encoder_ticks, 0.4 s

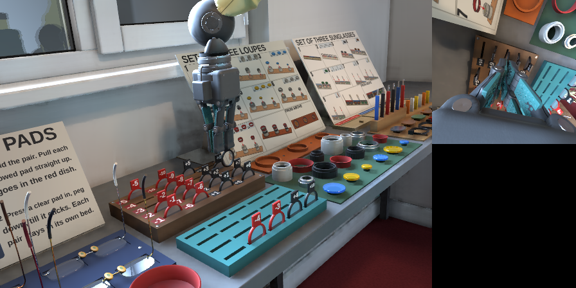R joints 147 14 27 111 -35 -49 -43, 673 -99 70, 0 0 -100, -99 10 0, 3. Torso joints 405. Camera 198 463 294, 63 -72 -30, -77 -64 -8
3721,2212,2353,3313,1651,1492,1560,3,405

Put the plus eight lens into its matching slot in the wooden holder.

3712,2204,2347,3319,1645,1512,1565,0,406
